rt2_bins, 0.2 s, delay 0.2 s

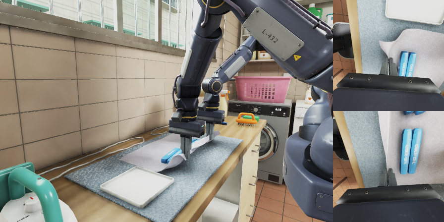R 465 -131 44, 0 0 -100, 100 0 0, 3. L 465 107 44, 0 0 -100, 100 0 0, 2. Base. Camera 187 697 305, 51 -84 -17, -86 -52 1

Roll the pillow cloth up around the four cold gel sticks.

0 143 127 133 128 128 128 252 143 128 133 128 128 128 254 128 128 128
